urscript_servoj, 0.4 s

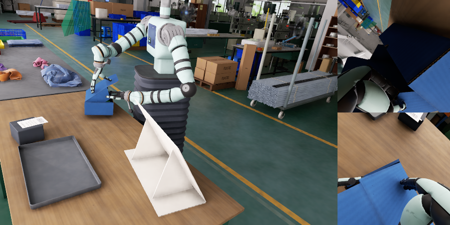R joints 56 1 -54 75 85 -120 98, 373 101 973, -55 -8 -83, 81 20 -55, 81, tips 6 -13 100, 21 112 91, 3 117 97. L joints -14 39 -34 109 2 16 -77, 358 167 933, 100 -4 -5, 4 100 1, 0, tips 13 -29 104, 17 -38 104, 3 -39 102. Torso joints 381. Base. Camera 479 1553 1462, -32 -86 -40, -95 30 10
servoj([0.9815, 0.0152, -0.9388, 1.3154, 1.4894, -2.0883, 1.7092]) # right
rq_move(0) # right
set_thumb([0.006, -0.013, 0.100]) # right
set_index([0.021, 0.112, 0.091]) # right
set_middle([0.003, 0.117, 0.097]) # right
servoj([-0.2388, 0.6780, -0.5937, 1.8986, 0.0394, 0.2794, -1.3375]) # left
rq_move(255) # left
set_thumb([0.013, -0.029, 0.104]) # left
set_index([0.017, -0.038, 0.104]) # left
set_middle([0.003, -0.039, 0.102]) # left
set_torso([0.381])
set_base([0.000, 0.000, 0.0000])

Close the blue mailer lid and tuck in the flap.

servoj([0.9669, 0.0166, -0.9410, 1.3116, 1.4636, -2.0569, 1.6645]) # right
set_thumb([0.010, -0.006, 0.103]) # right
set_middle([0.004, 0.116, 0.097]) # right
servoj([-0.2371, 0.6806, -0.5939, 1.9032, 0.0415, 0.2753, -1.3348]) # left
set_thumb([0.018, -0.064, 0.085]) # left
set_index([0.015, -0.014, 0.088]) # left
set_middle([0.005, -0.031, 0.097]) # left
set_base([0.000, 0.000, -0.0004])
